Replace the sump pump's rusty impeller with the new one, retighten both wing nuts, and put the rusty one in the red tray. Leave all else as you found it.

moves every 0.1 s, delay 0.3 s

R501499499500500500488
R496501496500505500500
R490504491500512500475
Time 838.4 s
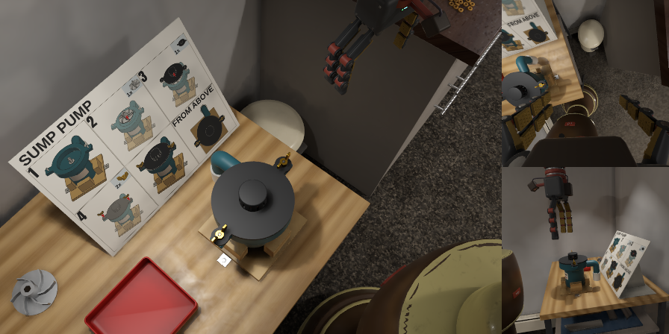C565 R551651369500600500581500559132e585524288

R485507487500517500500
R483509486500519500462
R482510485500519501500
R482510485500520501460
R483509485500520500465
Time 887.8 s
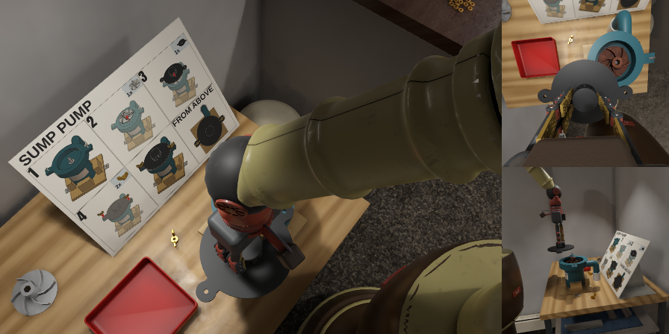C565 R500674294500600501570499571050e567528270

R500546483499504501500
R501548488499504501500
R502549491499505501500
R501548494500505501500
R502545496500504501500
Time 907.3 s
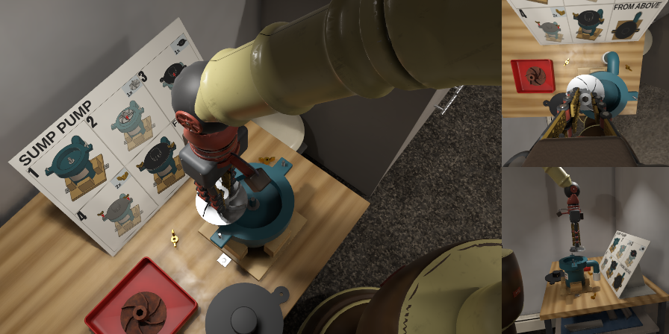C565 R491674321499600500563501578024e557533283

R508512502
R503509500
R501505500
R502502499
R502500499
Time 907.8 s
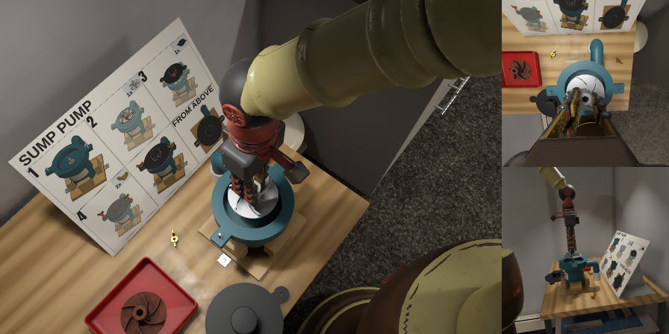C565 R502679325500600500563500578024e561532284

hold
hold
hold
R501499500
R501500500
R501501500
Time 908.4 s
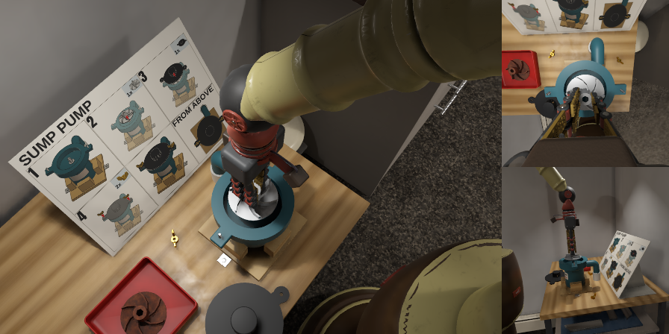C565 R502681325500600500563500578024e560533285

R501500500
R502499499
R502499500
R502499500
R501499500
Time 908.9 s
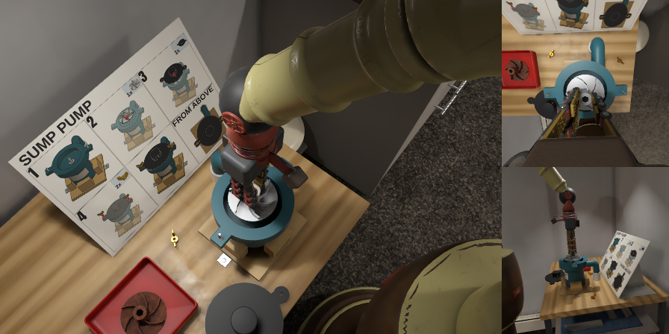C565 R502682325500600500563500578024e559534286

R501499499
R501499500
R502501500
R502502500
R502503500
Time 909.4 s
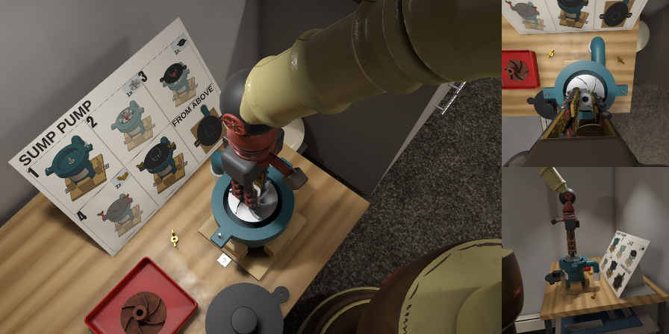C565 R502683325500600500563500578024e559534286

R501503500
hold
hold
hold
R502502500
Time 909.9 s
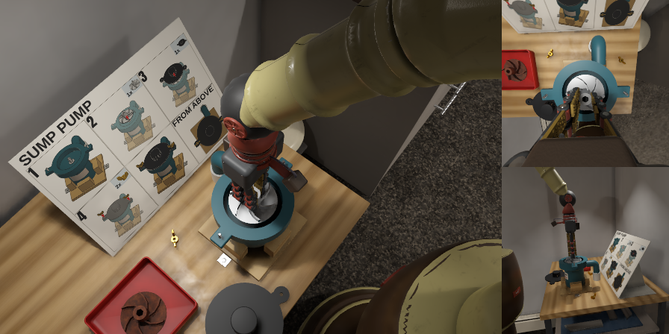C565 R502686325500600500563500578024e558535287

R502507500
R502509500
R502507500
hold
R502499500
hold
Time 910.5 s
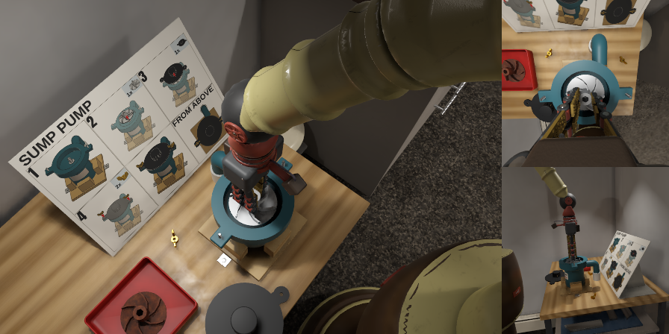C565 R502689325500600500563500578024e556537288

hold
R502500500500500500518
hold
hold
hold
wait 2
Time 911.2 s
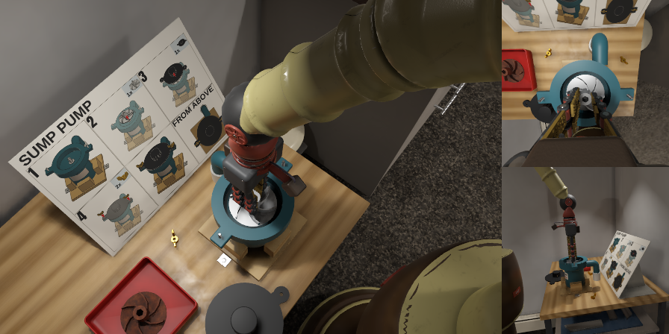C565 R502690325500600500563501578024e555537289

R501498500
hold
hold
hold
R501486499
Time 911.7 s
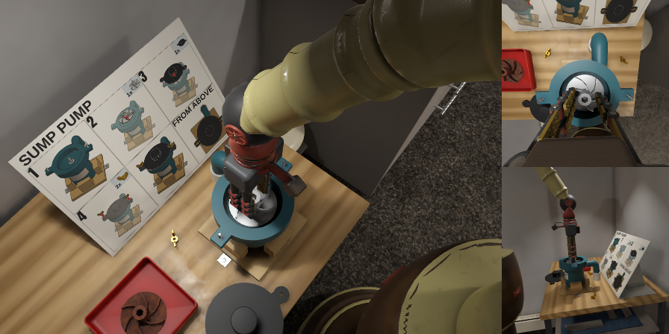C565 R502690325500600500563500578042e555538289

R501475496500502500507
R500471482500506500500
R499478467500510500513
R496493455500513500500
R495509449500514500519
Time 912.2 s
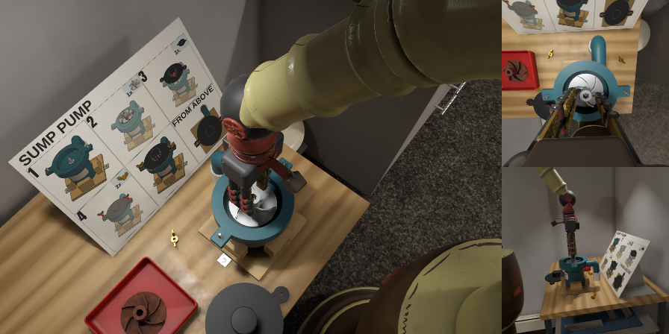C565 R502684324500600500565500576042e558535287

R495519448499512499500
R495521449499509500513
R497525452
R499529454499501501508
R500535459
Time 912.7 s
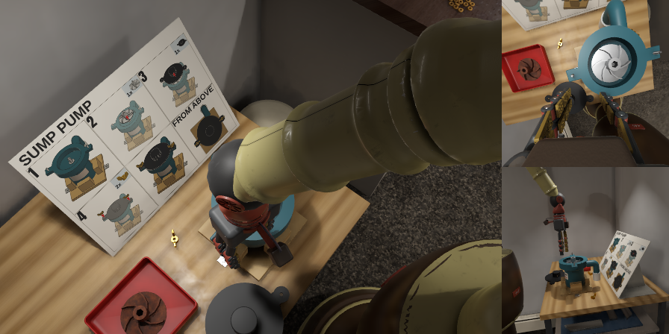C565 R499686299501600501580499560062e559533276

R499539465
R500539475
R500535485
R501528493
R502520497
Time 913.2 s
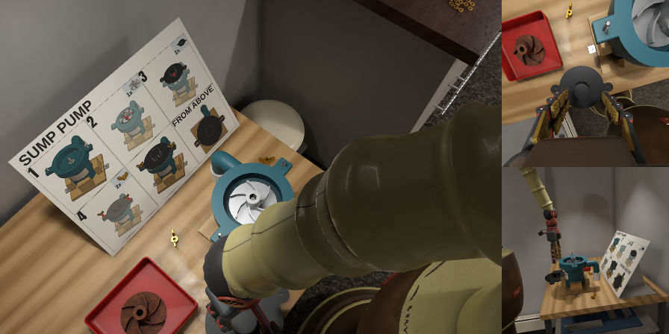C565 R498704278501600501581499559072e547540269

R501510499
hold
hold
hold
R502507499500500500494
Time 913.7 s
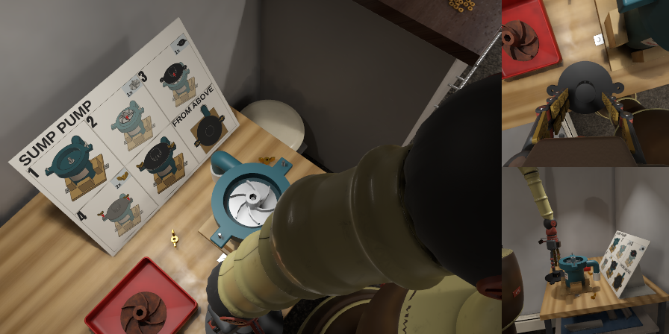C565 R497715275500600500581500559072e537549269

R502515499
R501519499
R500518500500500501504
R502515500
R502511500
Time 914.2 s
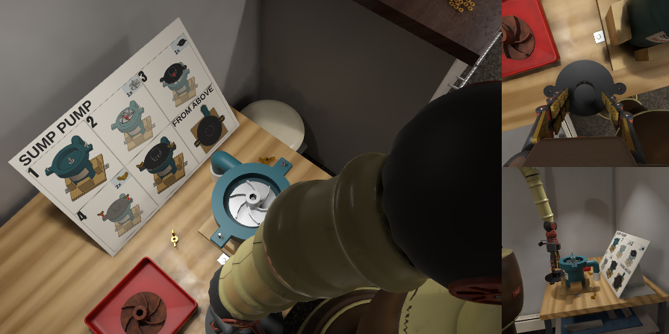C565 R498720275500600500581500559072e534552269

R501504500
hold
hold
R501499500500500500470
hold
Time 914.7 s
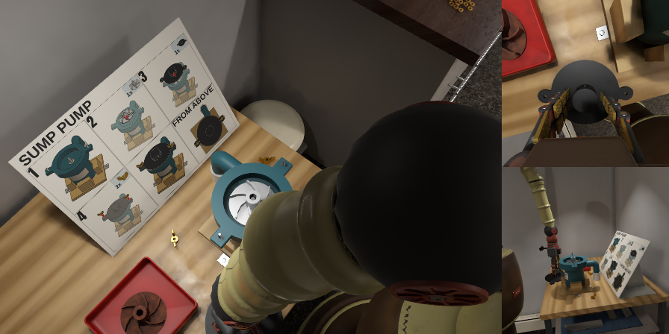C565 R498726275500600500581500559066e529557270

hold
hold
hold
hold
hold
hold
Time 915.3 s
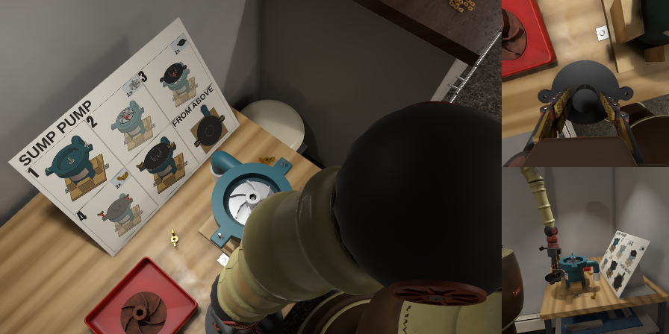C565 R497727275500600500581500559061e529557270

hold
hold
hold
hold
R501490499
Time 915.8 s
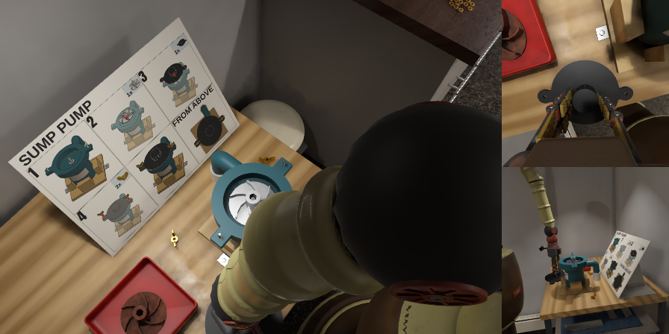C565 R498727275500600500581500559050e529557270

R501482499
R500480500
R501484500
R502491500
R501495500
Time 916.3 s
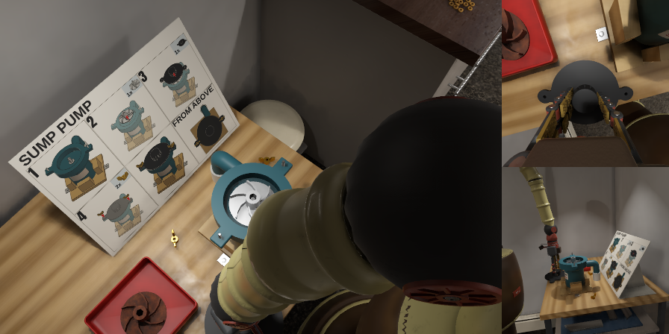C565 R497723275500600500581500559050e531555270

hold
hold
R501487500
R501474501500498500500
R501460502500497500500
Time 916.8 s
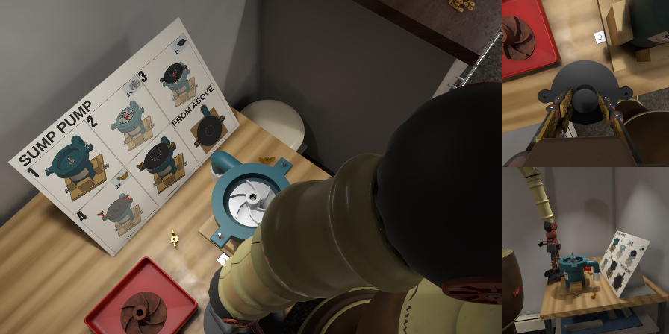C565 R497720275500600500581500559050e534552269

R502452504500496500500
R501447508500496500500
R501446513500495499500
R501447517500495499500
R502449522500495499500
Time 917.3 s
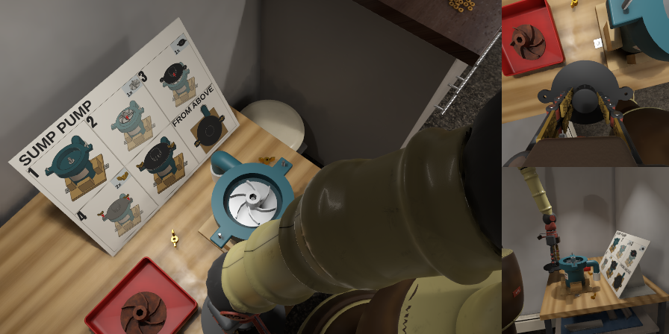C565 R498705276499600500579500562050e545542268

R505455529500495499500
R506462537501495500500
R506476544501496500500
R506488549501496499500
R506498552501495499500
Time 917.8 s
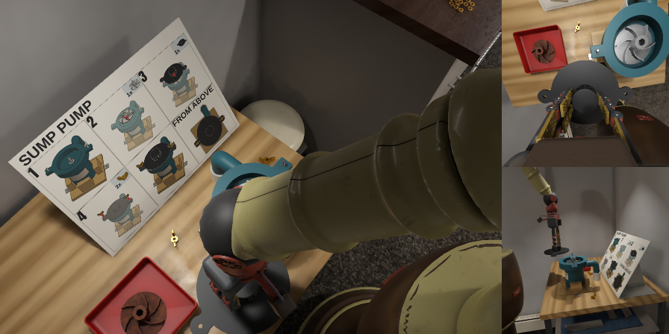C565 R498679286500600499573501569050e564530269

R506501552501495500500
R506504547501496500500
R505505540502496500500
R504507528
R504507518501498500500
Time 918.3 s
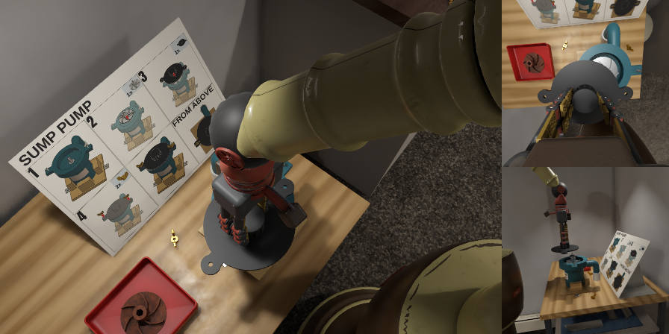C565 R501674311500600499567501575050e565529277

R503507509
R502506504
R502505501
R501503500
hold
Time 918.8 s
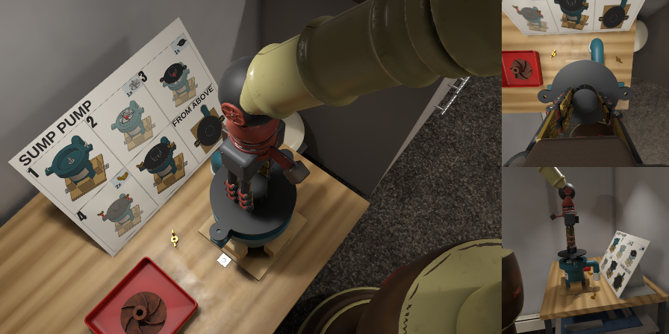C565 R502678325500600499563500577050e562532284

hold
hold
R502499500
R502501500
R501502500
R501501499
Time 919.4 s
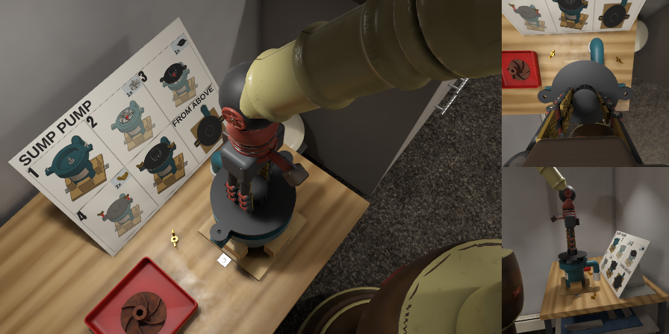C565 R502680325500600500563500577050e561533285

R501500499
R502500500
R502500500
hold
R501499500
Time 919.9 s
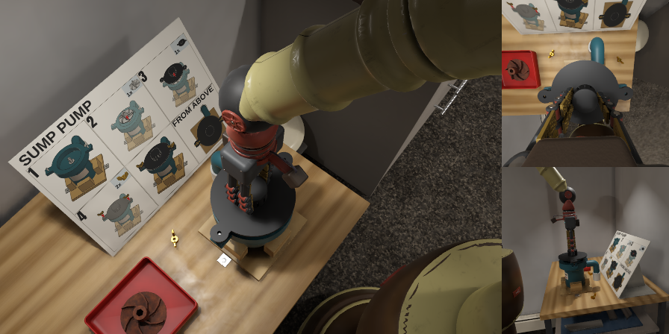C565 R502682325500600500563500577050e560534286

R501500500
R502502500
R502504500
hold
hold
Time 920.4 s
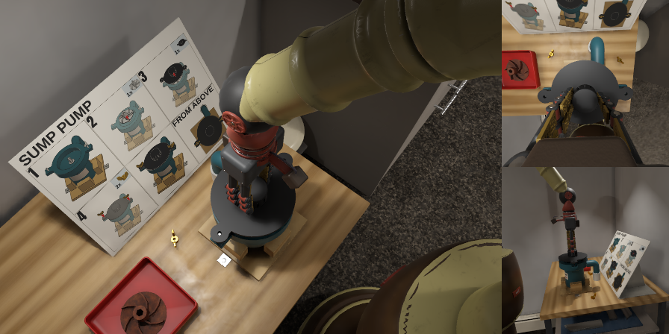C565 R502683325500600500563500577050e559534286

hold
R502501499
R501504499
R501505500
R501504500
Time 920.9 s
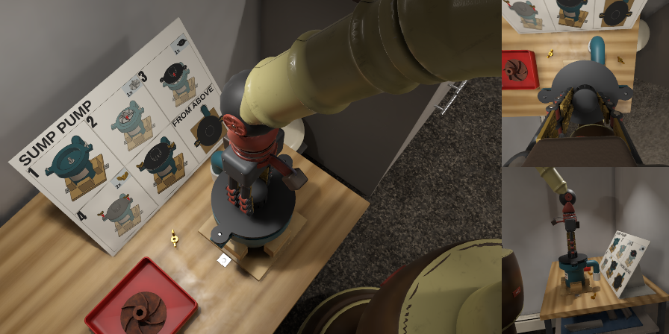C565 R502684325500600500563500577050e558535287

hold
hold
hold
R501500500500500500518
hold
